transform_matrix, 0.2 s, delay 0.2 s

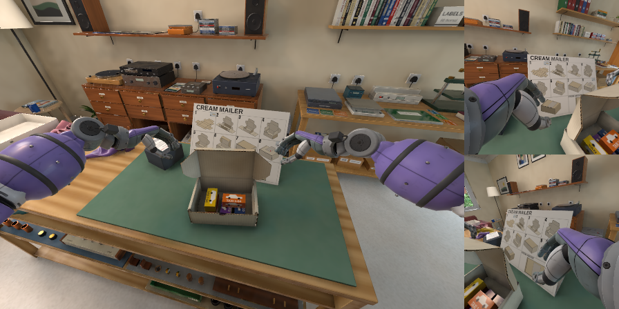R 604 -161 1017, 3 67 -74, 98 11 14, 34, tips 15 22 124, 21 71 125, 4 72 125, -13 72 122. L 624 202 1020, -3 -67 -74, -97 21 -15, 34, tips 15 -22 125, 21 -72 125, 4 -71 125, -13 -72 122. Base. Head 0 38. Camera 153 0 1373, 79 0 -62, 0 -100 0
right matrix: -0.175 0.984 0.033 0.604 0.734 0.108 0.671 -0.161 0.657 0.142 -0.741 1.017; gripper: 0.034; thumb: 0.015 0.022 0.124; index: 0.021 0.071 0.125; middle: 0.004 0.072 0.125; ring: -0.013 0.072 0.122
left matrix: -0.255 -0.966 -0.033 0.624 -0.709 0.210 -0.673 0.202 0.657 -0.148 -0.739 1.020; gripper: 0.034; thumb: 0.015 -0.022 0.125; index: 0.021 -0.072 0.125; middle: 0.004 -0.071 0.125; ring: -0.013 -0.072 0.122
base: 0.000 0.000 0.000
head: 0.001 0.664

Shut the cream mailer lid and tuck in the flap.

right matrix: -0.324 0.944 -0.064 0.611 0.719 0.290 0.632 -0.122 0.615 0.159 -0.772 1.015; gripper: 0.035; middle: 0.004 0.071 0.125
left matrix: -0.403 -0.906 -0.130 0.628 -0.679 0.391 -0.621 0.164 0.614 -0.162 -0.773 1.016; thumb: 0.015 -0.023 0.125
head: -0.001 0.664
